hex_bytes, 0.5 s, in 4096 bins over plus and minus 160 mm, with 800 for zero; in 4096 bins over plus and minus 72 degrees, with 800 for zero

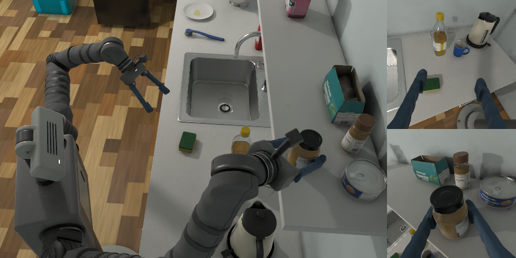R 273 643 462, 74 40 54, 59 0 -81, 55. L -111 1010 962, 66 64 -38, -50 0 -87, 100. Camera 1338, 2 78 63, 100 -3 0

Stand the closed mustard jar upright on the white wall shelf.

8008017FF8017FC80742A80180180180080080030A
